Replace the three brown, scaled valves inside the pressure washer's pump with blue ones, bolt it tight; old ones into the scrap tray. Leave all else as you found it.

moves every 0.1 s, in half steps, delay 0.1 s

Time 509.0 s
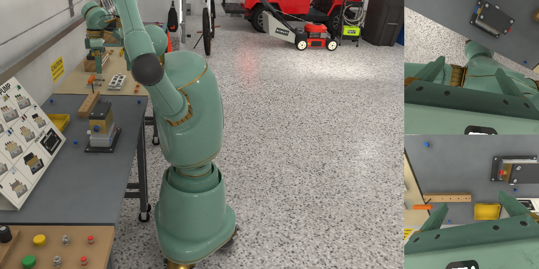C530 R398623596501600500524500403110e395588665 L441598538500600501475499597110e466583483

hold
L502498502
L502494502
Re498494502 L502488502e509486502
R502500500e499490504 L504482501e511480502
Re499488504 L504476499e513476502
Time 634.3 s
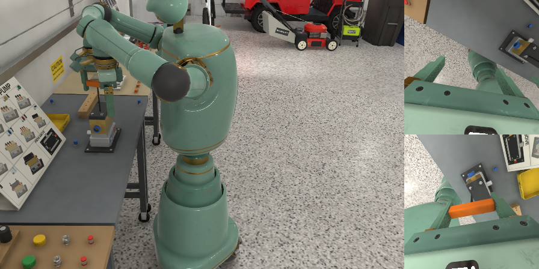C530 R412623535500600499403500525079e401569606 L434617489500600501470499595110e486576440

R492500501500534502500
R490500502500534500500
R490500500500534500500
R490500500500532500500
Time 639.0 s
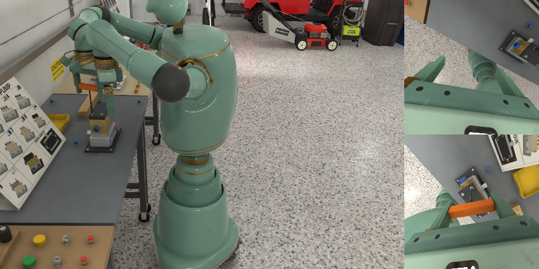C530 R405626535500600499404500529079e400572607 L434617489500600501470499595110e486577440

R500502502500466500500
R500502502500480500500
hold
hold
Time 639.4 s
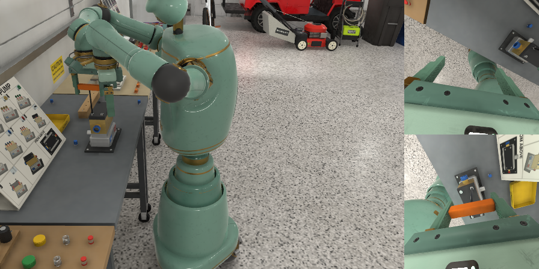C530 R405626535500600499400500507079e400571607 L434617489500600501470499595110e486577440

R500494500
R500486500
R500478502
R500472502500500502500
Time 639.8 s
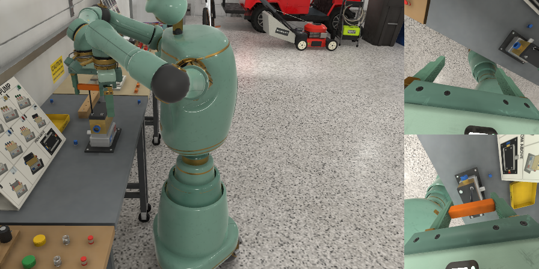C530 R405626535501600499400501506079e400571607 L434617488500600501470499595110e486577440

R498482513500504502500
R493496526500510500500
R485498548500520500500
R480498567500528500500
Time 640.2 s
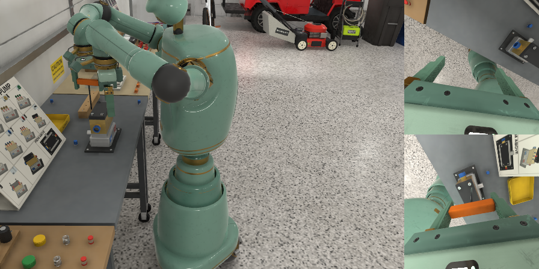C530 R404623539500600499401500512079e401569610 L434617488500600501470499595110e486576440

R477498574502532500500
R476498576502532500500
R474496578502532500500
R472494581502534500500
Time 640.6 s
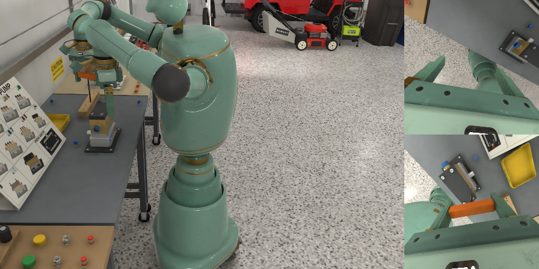C530 R398622555499600499406500535079e398569625 L434617489500600501470499595110e486577440

R472494581500534500500
R472498579500534500500
R474504578502532500500
R476512578502532500500
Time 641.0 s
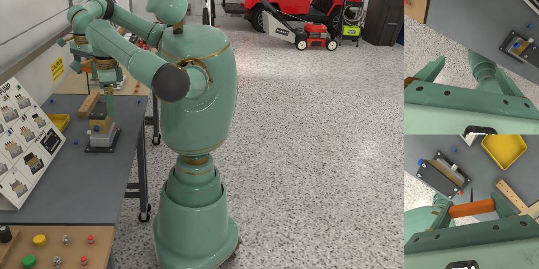C530 R392622572499600499419500558079e398570643 L434617489500600501470499595110e486577440

R476518580502530500500
R479520583502528500500
R479520583500530500500
R479522581500530502500
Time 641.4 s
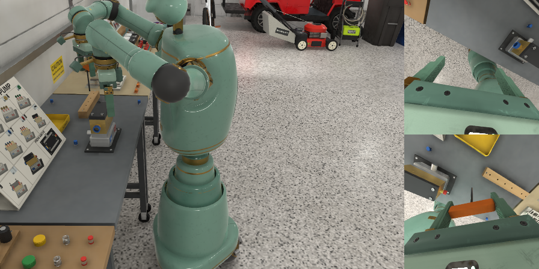C530 R387626590499600499434500575079e401573659 L434617489500600501470499595110e486577440

R479522581502528500500
R477520584502528500500
R477522584502530500500
R477522582502530500500
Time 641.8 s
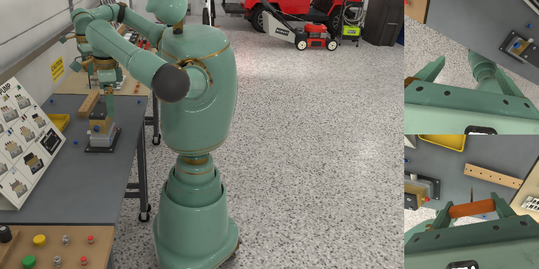C530 R382631608499600500452500588079e408579674 L434617489500600501470499595110e486577440

R479520583500528502500
R481518583500528502500
R479518583502528500500
R478520586502528500500
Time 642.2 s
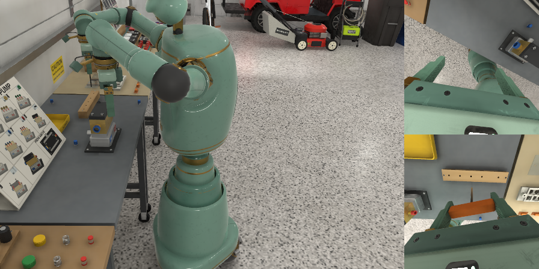C530 R377636627499600500473500596079e416585686 L434617489500600501470499595110e486577440

R479522583502530502500
R480528579500528502500
R483540562500518500500
R490552543502510500500
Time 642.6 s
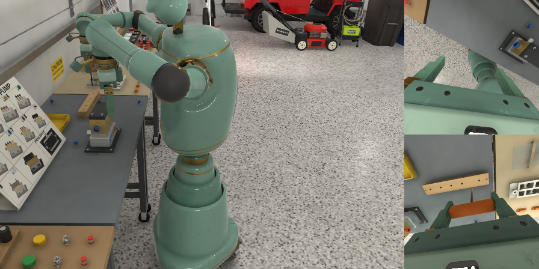C530 R373642644499600500494500600079e425591694 L434617489500600501470499595110e486577440

R494546523
R496532511
R499514504
hold
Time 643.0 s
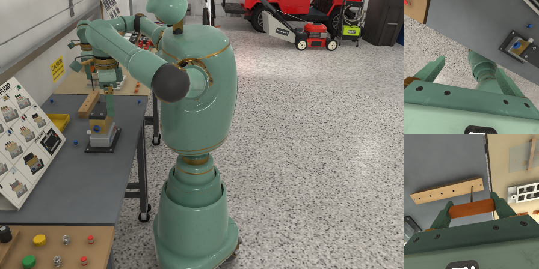C530 R372651649499600501496499600079e427594696 L434617489500600501470499595110e486577440

hold
R502500500
R500502500
R500502500
R500504500
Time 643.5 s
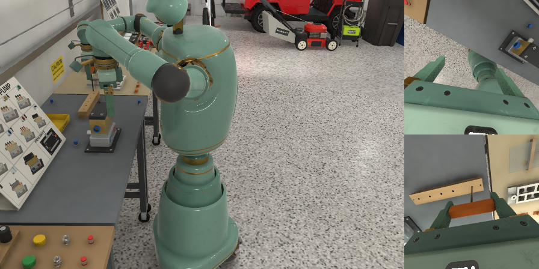C530 R372651649499600501496499600079e427595696 L434617489500600501470499595110e486576440

R500506500
R500506500
R500506500
R500506500
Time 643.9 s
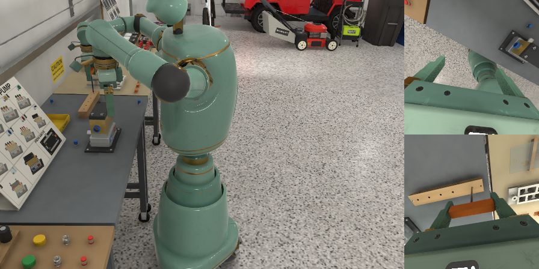C530 R371653649499600501496499600079e426595696 L434617489500600501470499595110e486576440

R500508500
R500508500
R500498500
hold
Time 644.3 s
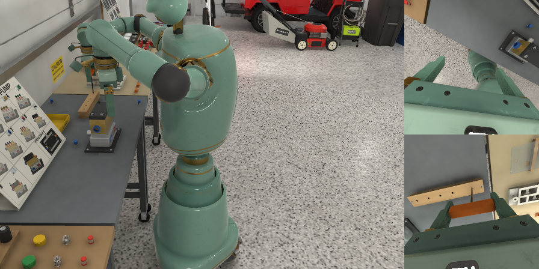C530 R371654649499600501496499600079e426595696 L435617489500600501470499595110e486576440

hold
R502500502
hold
hold
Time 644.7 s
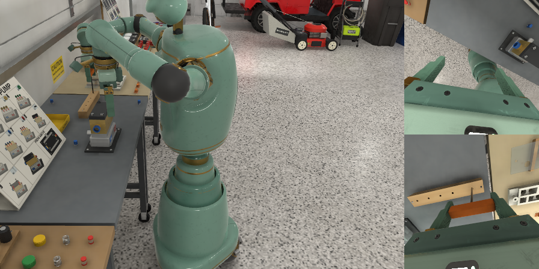C530 R371654649499600501496499600079e426595696 L434617489500600501470499595110e486577440

hold
hold
R502500502
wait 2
R502502502
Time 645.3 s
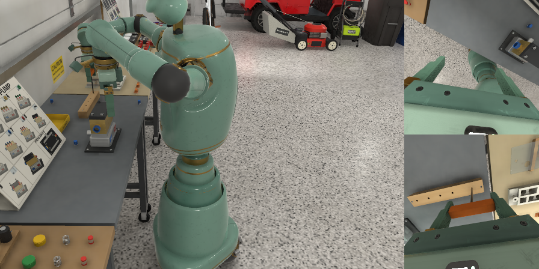C530 R371654649499600501496499600079e427596696 L434617489500600501470499595110e486576440

hold
R504502501
hold
hold
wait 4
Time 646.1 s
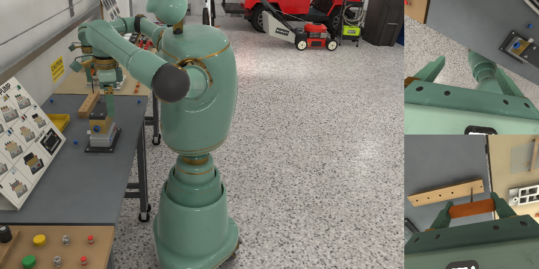C530 R371654649498600501496499600079e427596696 L434617489500600501470499595110e486577440

hold
R502498502500500500500
hold
R500500500
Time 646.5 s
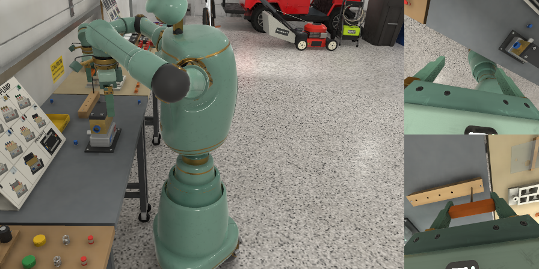C530 R372654649499600500496500600079e427596696 L434617489500600501470499595110e486577440

hold
R500502500
hold
R502502502
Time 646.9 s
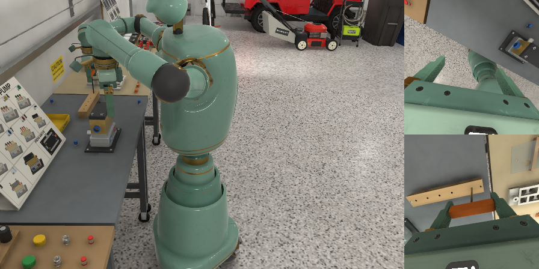C530 R372655649499600501496499600079e427596696 L434617489500600501470499595110e486576440

hold
hold
R500502500
hold
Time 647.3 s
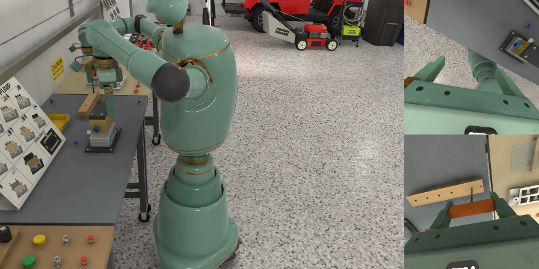C530 R372655649499600500496500600079e427596696 L434617489500600501470499595110e486576440

hold
R500500500
hold
R502500502
R502500502
hold
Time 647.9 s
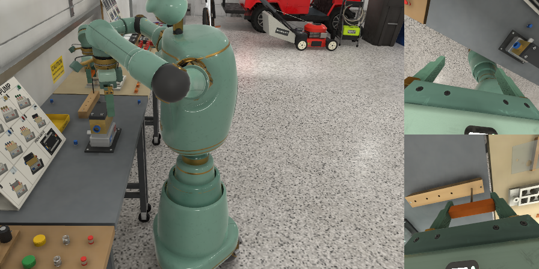C530 R372656649499600500496500600079e427596696 L434617489500600501470499595110e486576440

hold
R500502500
R500506498
R502510498
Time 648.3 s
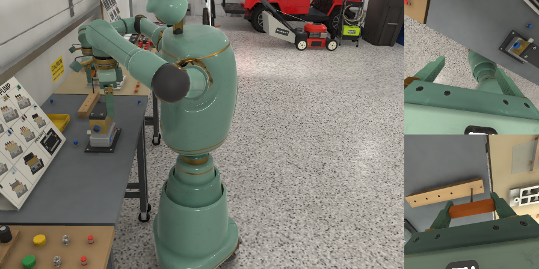C530 R372656649499600501496499600079e427596696 L434617489500600501470499595110e486576440

R502510500
R502510500
R500510500
R500510500
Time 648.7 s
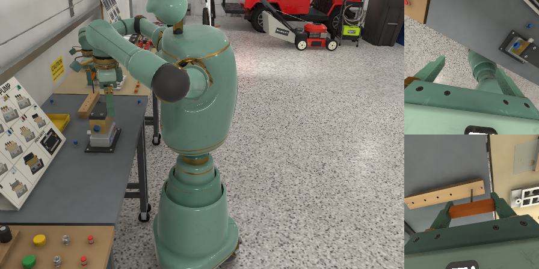C530 R372659649499600501496499600079e427597696 L434617489500600501470499595110e486576440

R502510500
R502510500
R500508500
R500506500
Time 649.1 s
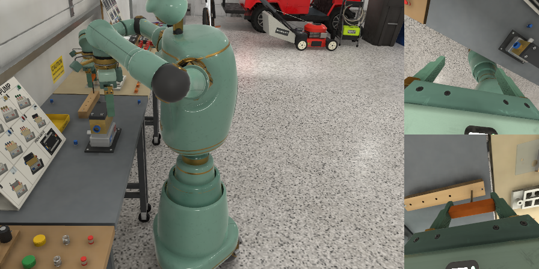C530 R372661649499600501496499600079e427597696 L434617489500600501470499595110e486576440

R500504500
R500504500
hold
R500502500
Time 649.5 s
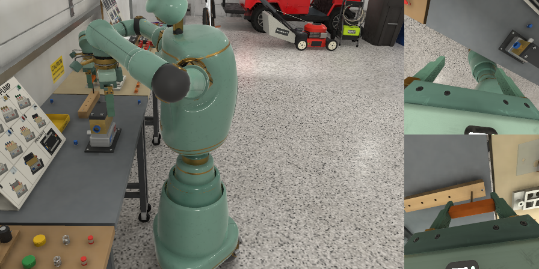C530 R372662649499600501496499600079e426598696 L434617489500600501470499595110e486576440

R502502500
R502502500
hold
hold
R500502500500500500525
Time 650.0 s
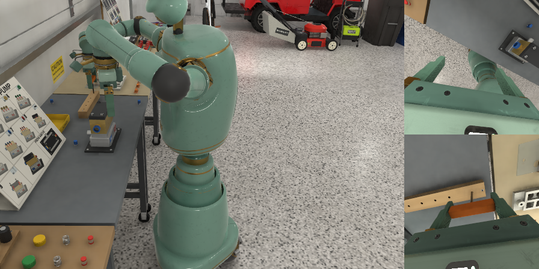C530 R372663649498600501496499600079e426598696 L434617489500600501470499595110e486576440

hold
hold
R502498500
hold
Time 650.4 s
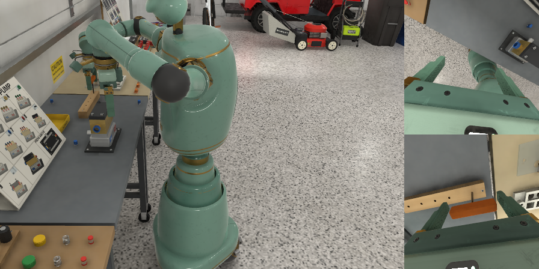C530 R372663649499600501496499600104e426598696 L434617489500600501470499595110e486577440

hold
hold
R500488500
R500472500
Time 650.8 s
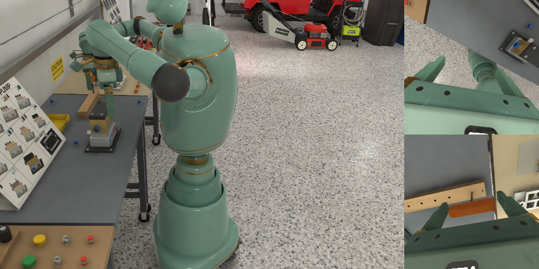C530 R372663649499600501496499600104e426598696 L434617489500600501470499595110e486576440

R502448500
R504432497
R507438482500492498500
R511452463500482498500
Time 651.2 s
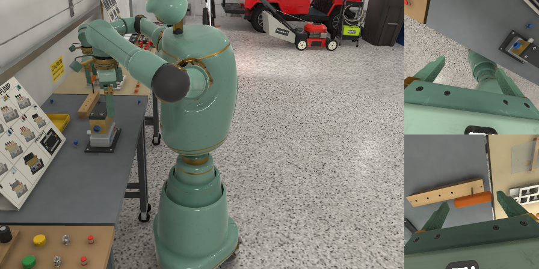C530 R372653649498600501497499600104e427596696 L434617489500600501470499595110e486576440

R517468448500474500500
R521476439500470500460
R524480434500468500460
R526482432500468498460e472474471
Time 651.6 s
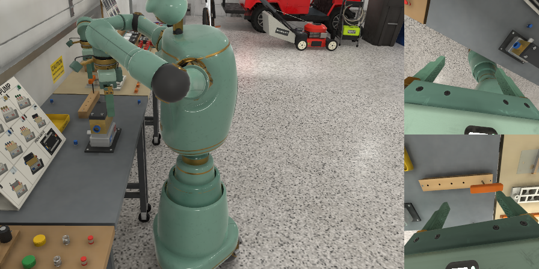C530 R375645639498600500479499598087e423592693 L434617489500600501470499595110e486576440

R526482432500468498460
R524480432498470500472
R524480432498470500500
R524480434500468498500
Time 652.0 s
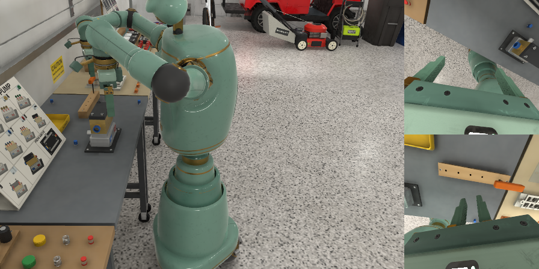C530 R381641623499600500456499590022e416587686 L434617489500600501470499595110e486576440

R525484430500470498500
R527490428498474500500
R529496427498476500500
R531502425498478500500
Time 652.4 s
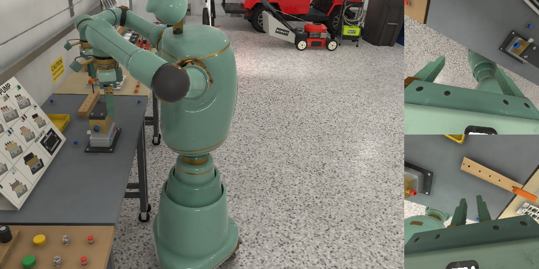C530 R386637608499600500437499577022e408583677 L434617489500600501470499595110e486576440

R532504423498478498500
R534504422500478498500
R534504420500480500500
R532504421498480500500
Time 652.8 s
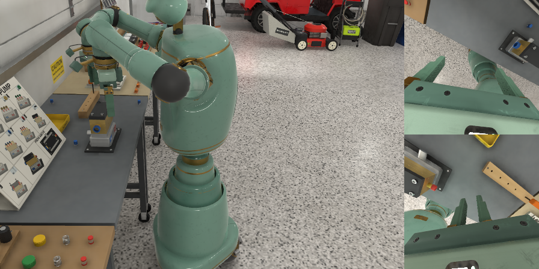C530 R393638591500600500424500565022e400581663 L434617489500600501470499595110e486576440

R530504423498478500500
R531504425498480500500
R527506428498482498500
R524510434498486498500
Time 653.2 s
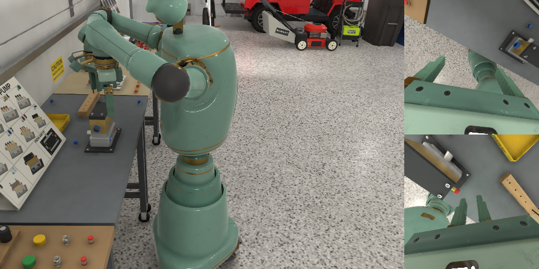C530 R400639574499600500415500553022e395581646 L434617489500600501470499595110e486576440

R517512450
R510512468
R505508485
hold
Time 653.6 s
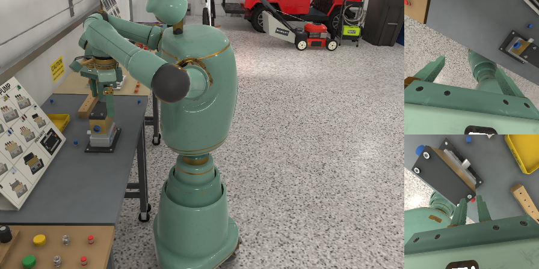C530 R404642562500600499412501547022e393582634 L434617489500600501470499595110e486576440

hold
hold
hold
R500500502500500500497
R500504502500498502507
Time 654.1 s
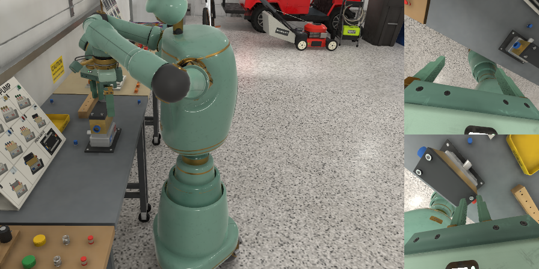C530 R404642562500600499412501547022e393582634 L434617489500600501470499595110e486577440

R502508500
R502510500
R500512500
R500512500
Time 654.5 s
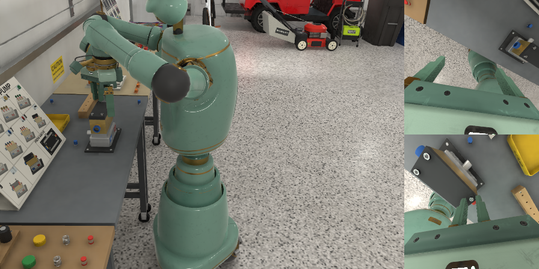C530 R404644562499600499411500546019e393583634 L434617489500600501470499595110e486577440

R502510500
R502508502502500500500
R502506502
hold
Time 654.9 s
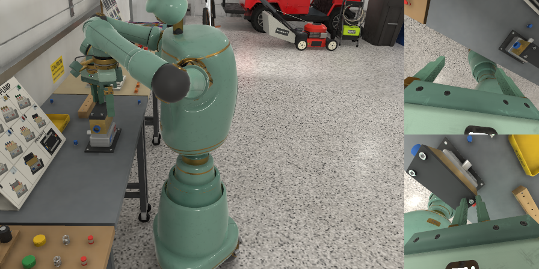C530 R404646562500600500411500547019e392584633 L434617489500600501470499595110e486577440

R502500500
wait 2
R500500500500500500495
hold
R500500500500500500496
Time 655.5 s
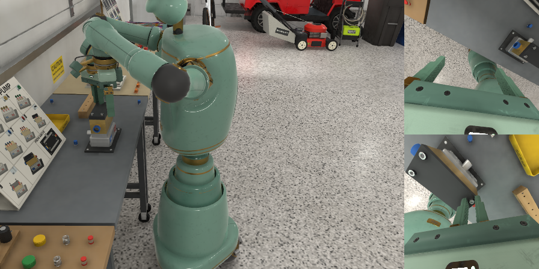C530 R404647562500600500411500546014e392585633 L434617489500600501470499595110e486577440

hold
R502498502500500500497
hold
hold
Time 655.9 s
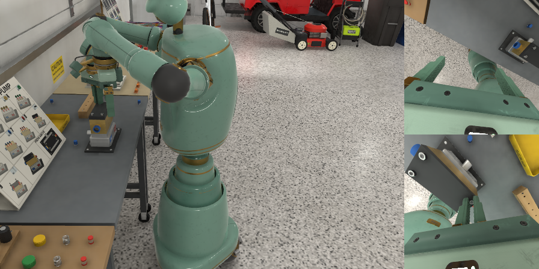C530 R404647562500600500411500546009e392585633 L434617489500600501470499595110e486577440

hold
R500498500
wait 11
R500498500498492500500
R500498500498480500500
R500498502500474500500
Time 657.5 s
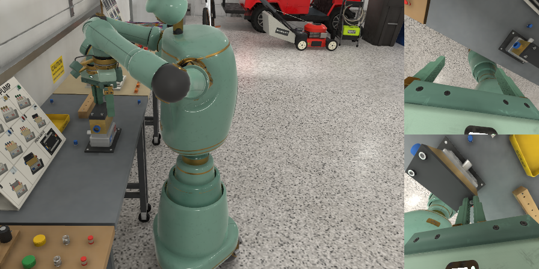C530 R404647562500600499410500544009e392585633 L434617489500600501470499595110e486577440

R500498502500470502500
R500498502500468502500
R502498500500470500500
R502498500502470500500
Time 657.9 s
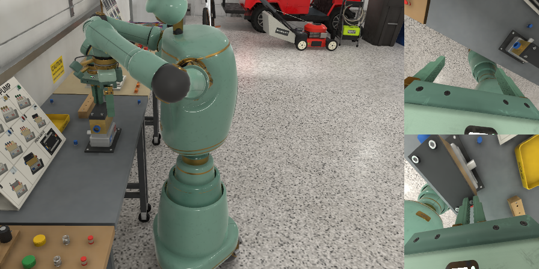C530 R404647562499600499403499524009e393584633 L434617489500600501470499595110e486577440

R500498500500470500500
R500498502500470500500
R500498502500470500500
R500498502500470500500
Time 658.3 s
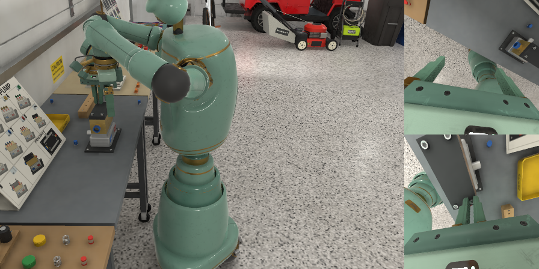C530 R404647562500600499400500501009e393583633 L434617489500600501470499595110e486577440

R502498500500470500500
R502498500500470500500
R500498500500470500500
R500498500500470500500
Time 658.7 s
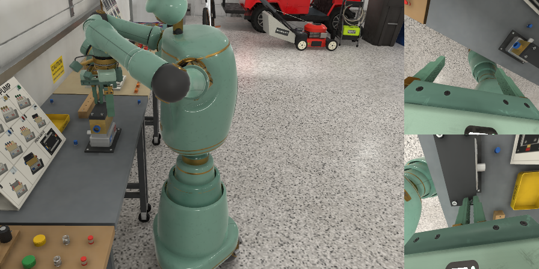C530 R404647562500600499403500478009e393581633 L434617489500600501470499595110e486577440

R500498500500470500500
R500498500500470500500
R500498500500470500500
R500498500500476500500
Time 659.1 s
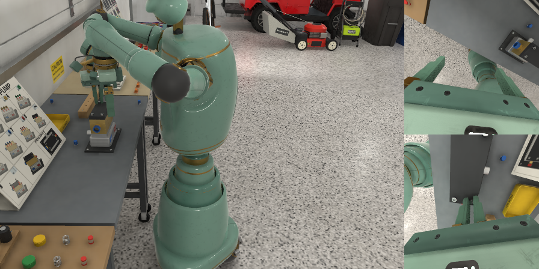C530 R404647562500600499410500456009e393581632 L434617489500600501470499595110e486577440

hold
hold
hold
R500498500500484500500
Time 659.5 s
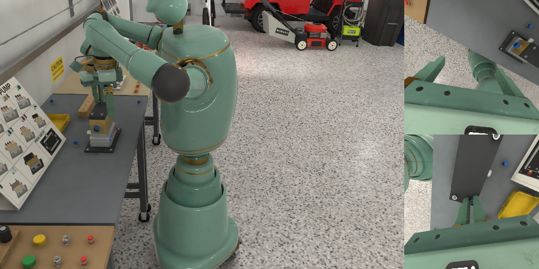C530 R404647562501600499416500446009e393580632 L434617489500600501470499595110e486577440

R500498502500452500500
R500498502500430502500
R500498502500424500500
R502498502500424500500
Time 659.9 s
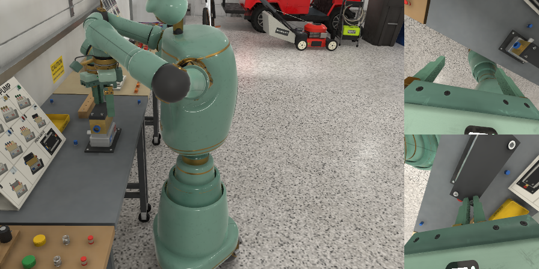C530 R404647562500600500436500423009e394579632 L434617488500600501470499595110e486577440

R502498500500424500500
R502498502500424500500
R502498502500424500500
R502498502502424500500
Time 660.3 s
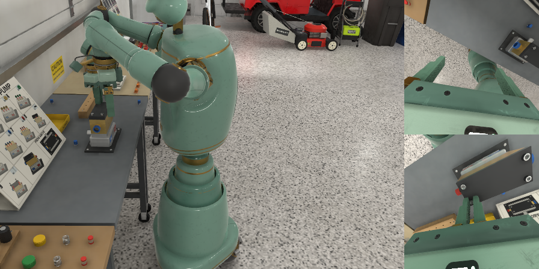C530 R404647562501600500489500401009e394577632 L434617489500600501470499595110e486577440

R502498502502424500500
R500498500500424500500
R500498500500424500500
R500498500500442500500
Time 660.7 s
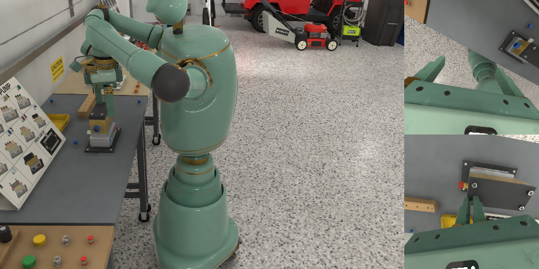C530 R404647562501600501546500411009e395575632 L434617489500600501470499595110e486577440

R502498500500472500500
hold
hold
R502498500500500500500
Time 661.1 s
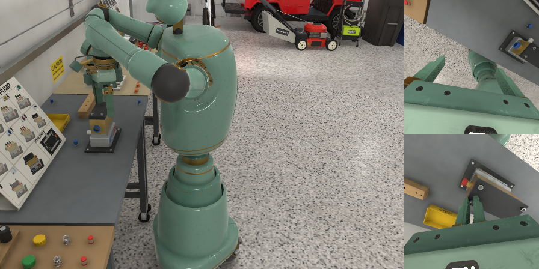C530 R404647562501600501568500427009e395574632 L434617489500600501470499595110e486577440

hold
hold
R500498502
R500496502
R502498500
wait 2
